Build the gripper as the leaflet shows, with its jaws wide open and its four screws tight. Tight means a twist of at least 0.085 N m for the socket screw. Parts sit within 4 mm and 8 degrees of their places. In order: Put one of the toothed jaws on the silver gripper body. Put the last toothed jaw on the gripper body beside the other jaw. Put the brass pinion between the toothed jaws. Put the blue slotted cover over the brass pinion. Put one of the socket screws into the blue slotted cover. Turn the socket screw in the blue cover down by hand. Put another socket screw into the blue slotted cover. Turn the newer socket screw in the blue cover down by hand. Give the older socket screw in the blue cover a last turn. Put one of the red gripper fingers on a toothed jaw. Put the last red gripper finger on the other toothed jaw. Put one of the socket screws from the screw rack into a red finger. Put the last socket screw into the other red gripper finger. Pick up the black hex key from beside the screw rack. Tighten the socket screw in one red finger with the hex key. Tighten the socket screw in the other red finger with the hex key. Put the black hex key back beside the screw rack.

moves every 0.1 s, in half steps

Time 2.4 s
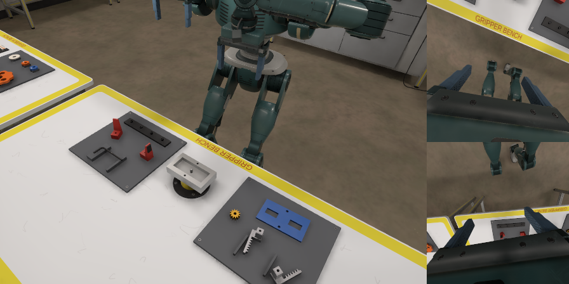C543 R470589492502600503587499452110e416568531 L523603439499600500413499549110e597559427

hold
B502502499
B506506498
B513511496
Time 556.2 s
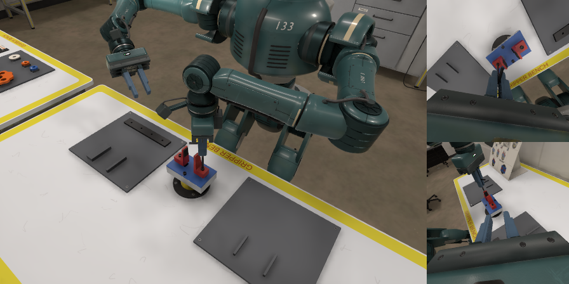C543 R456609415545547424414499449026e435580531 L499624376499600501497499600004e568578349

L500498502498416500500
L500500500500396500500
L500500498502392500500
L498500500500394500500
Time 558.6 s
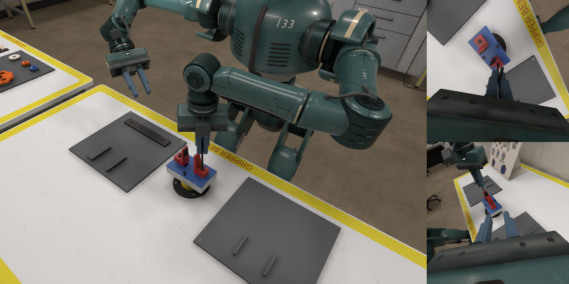C543 R456610415545547424414499449026e435578531 L499624374501600501599499515004e568576349

Re500510500 L500500500500400498500
L500498500500438500500
L500502500502476500500
hold
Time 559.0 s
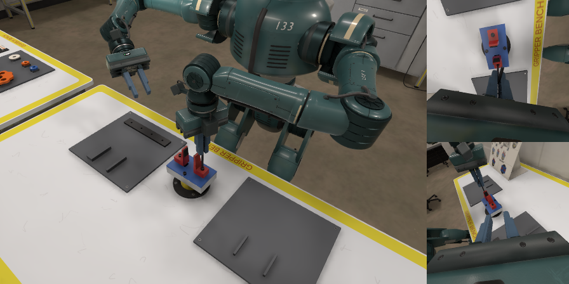C543 R456609415545547424414499449026e435580531 L499623375500600502586499551004e568576349

hold
hold
L500504500
L500506500
L500508500
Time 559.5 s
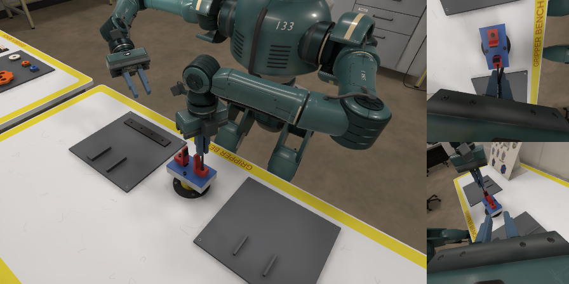C543 R456609415545547424414499449026e435580531 L499624375501600502586499551004e568576349

L500508500
hold
L500506500500504500500
L500506500500524500500
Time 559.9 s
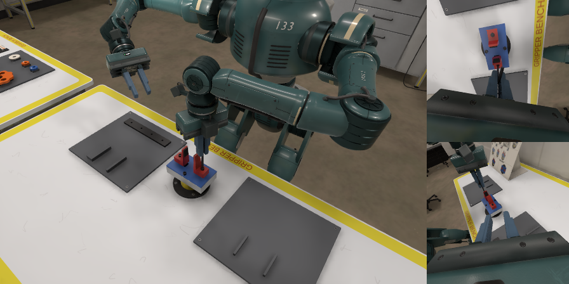C543 R456609415545547424414499449026e435580531 L499624375501600502587499550004e568577349

L500506500500546500500
L500506500500556500500
L500508500500560500500
L500508500500560500500
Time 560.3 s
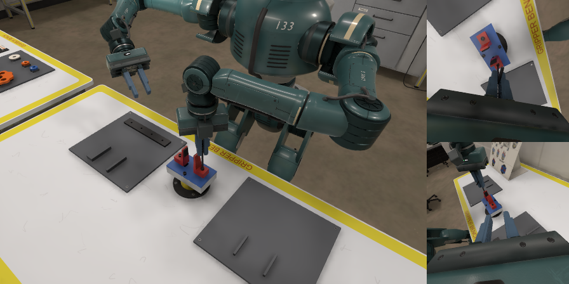C543 R456609415545547424414499449026e435580531 L499624374501600501599499514004e568577349

L500508500500556500500
L500506500500544500500
L500508500500530500500
L500508500500522500500
